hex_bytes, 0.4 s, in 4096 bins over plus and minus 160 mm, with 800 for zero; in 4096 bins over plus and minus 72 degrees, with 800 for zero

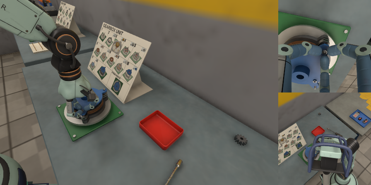R -194 377 357, 0 100 0, -94 0 -35, 12, tips 0 -15 132, 12 7 133, -12 7 133. Base. Camera 465, 2 62 78, 100 -3 0

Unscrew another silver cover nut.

7F87FC80A8027F5D6EE64800800800800800800800800800800800800
